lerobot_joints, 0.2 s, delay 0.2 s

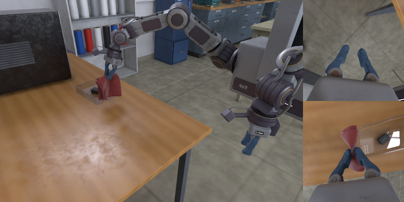R joints 139 27 -43 69 -34 -42 -29, 444 -539 908, 36 -4 -93, 15 -98 10, 3. L joints 148 15 48 118 41 -36 -44, 336 91 894, 5 -7 -100, -81 -59 0, 22. Torso joints 338. Base. Camera 806 260 1287, -52 -68 -51, -80 60 1
{"right_j1.pos": 139.4, "right_j2.pos": 27.3, "right_j3.pos": -43.3, "right_j4.pos": 68.6, "right_j5.pos": -34.1, "right_j6.pos": -42.4, "right_j7.pos": -28.6, "right_grip.pos": 4, "left_j1.pos": 148.1, "left_j2.pos": 15.5, "left_j3.pos": 48.3, "left_j4.pos": 117.9, "left_j5.pos": 40.7, "left_j6.pos": -36.3, "left_j7.pos": -44.0, "left_grip.pos": 31, "t1.pos": 338.2, "forward.pos": 0.0, "left.pos": 0.0, "turn_left.pos": 0.0}

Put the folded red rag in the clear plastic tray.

{"right_j1.pos": 128.6, "right_j2.pos": 30.2, "right_j3.pos": -44.9, "right_j4.pos": 59.6, "right_j5.pos": -28.4, "right_j6.pos": -32.2, "right_j7.pos": -32.2, "right_grip.pos": 0, "left_j1.pos": 148.1, "left_j2.pos": 15.5, "left_j3.pos": 48.3, "left_j4.pos": 117.8, "left_j5.pos": 40.7, "left_j6.pos": -36.3, "left_j7.pos": -44.0, "left_grip.pos": 31, "t1.pos": 338.1, "forward.pos": 0.0, "left.pos": 0.0, "turn_left.pos": 0.0}
